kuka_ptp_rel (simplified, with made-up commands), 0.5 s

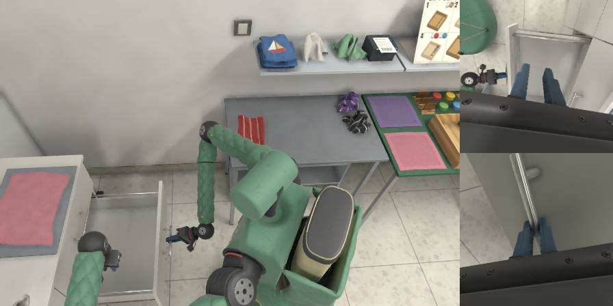R joints 69 29 -133 124 -30 -76 -156, 515 12 457, 79 44 -43, 37 21 90, 12. L joints 131 72 -123 136 103 -86 -7, 520 331 881, 0 0 -100, 92 38 0, 23. Torso joints 455. Base. Camera -16 542 2120, 23 -56 -79, -91 -42 3

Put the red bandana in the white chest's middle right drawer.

R: PTP_REL {A1 -0.03, A2 0.02, A3 0.07, A4 0.05, A5 0.10, A6 -0.03, A7 0.06}
R: GRIP(31.8)
L: PTP_REL {A1 -0.03, A2 -0.02, A3 -0.01, A4 -0.06, A5 0.01, A6 0.01, A7 -0.05}
